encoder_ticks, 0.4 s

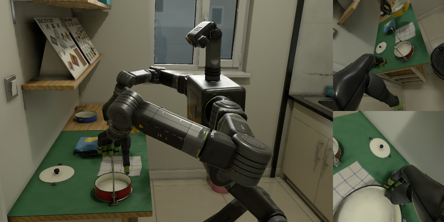R joints 93 66 -85 123 73 -77 51, 420 -241 201, -19 -2 -98, 97 14 -19, 0, tips 15 42 124, 21 53 126, 4 52 124, -12 47 121, -28 50 110. L joints 100 82 -78 106 122 -80 -42, 383 334 295, 0 0 -100, -35 94 0, 96, tips 15 12 123, 21 -106 124, 4 -106 125, -13 -107 122, -28 -104 102. Torso joints 269. Base. Camera 363 1099 700, -14 -94 -31, -99 14 3
3110,2794,1084,3451,2884,1170,2630,0,15,42,124,21,53,126,4,52,124,-12,47,121,-28,50,110,3183,2979,1160,3260,3432,1140,1565,96,15,12,123,21,-106,124,4,-106,125,-13,-107,122,-28,-104,102,269,0,0,2048

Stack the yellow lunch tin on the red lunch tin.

3146,2678,1099,3495,2868,1021,2914,0,18,79,101,18,25,110,4,43,119,-12,44,120,-28,50,110,3183,2980,1160,3259,3432,1140,1565,96,15,12,123,21,-106,124,4,-106,125,-13,-107,122,-28,-104,102,269,0,0,2048
